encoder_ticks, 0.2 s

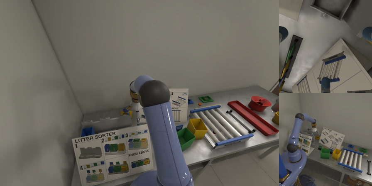R joints -8 35 -7 91 4 54 4, 565 22 196, 0 -1 -100, 100 -7 0, 124, tips 0 -70 147, 60 35 147, -60 35 147. Torso joints 590. Base. Camera 24 131 828, 77 -18 -61, -23 -97 0
1958,2445,1967,3084,2096,2665,2092,124,0,-70,147,60,35,147,-60,35,147,590,0,0,2048

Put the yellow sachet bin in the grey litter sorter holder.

2022,2439,1960,3098,2098,2657,2028,124,0,-70,147,60,35,147,-60,35,147,590,0,0,2048
